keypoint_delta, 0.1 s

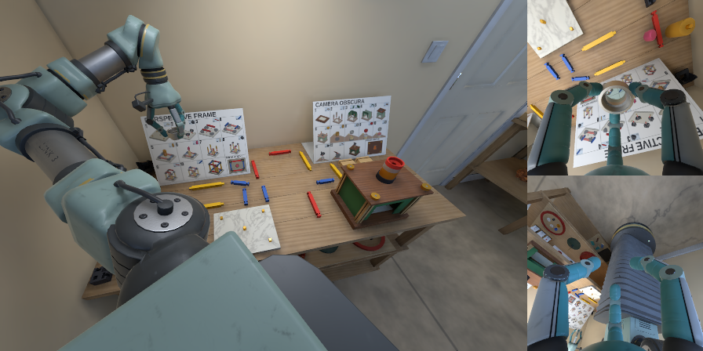R 517 281 -207, -18 96 22, -77 0 -64, 49, tips 0 -33 147, 28 16 147, -28 16 146. L -289 309 512, 1 100 -6, -96 -1 -30, 43, tips 0 31 146, 25 -14 146, -25 -15 146. Base. Head 50 45. Camera 606, 0 71 71, 100 0 0

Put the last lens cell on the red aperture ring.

R503502498503500503496499498t500501500i500500500m500500500 L503498498513501505485500496t500487496i484509494m516510494 B519479473 E500500
